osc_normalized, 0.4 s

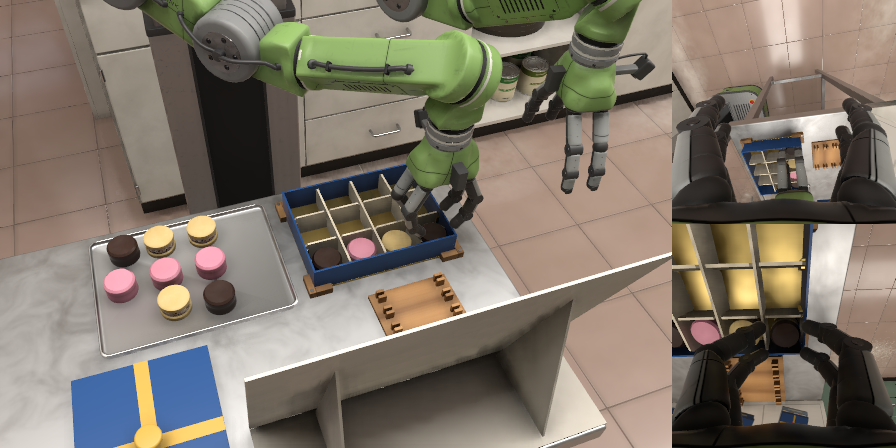R 450 220 944, 0 0 -100, -4 100 0, 39, tips 18 -27 146, 18 28 147, -18 27 147, -18 -28 146. L 448 401 1034, 0 0 -100, 99 -13 0, 126, tips 19 73 147, 18 -74 146, -18 -74 146, -18 74 146. Base. Camera 1014 -100 1630, -64 19 -75, 28 96 1

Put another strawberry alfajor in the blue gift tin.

[-0.040, -0.322, 0.052, 0.000, 0.000, 0.000, 0.37, 0.000, 0.000, 0.000, 0.000, 0.000, 0.000, 0.000, 0.000, 0.000, 0.000, 0.000, 0.000, 0.000, 0.000, 0.000, 0.000, 0.000, 0.000, -1.00, 0.000, 0.000, 0.000, 0.000, 0.000, 0.000, 0.000, 0.000, 0.000, 0.000, 0.000, 0.000, 0.000, 0.000, 0.000]
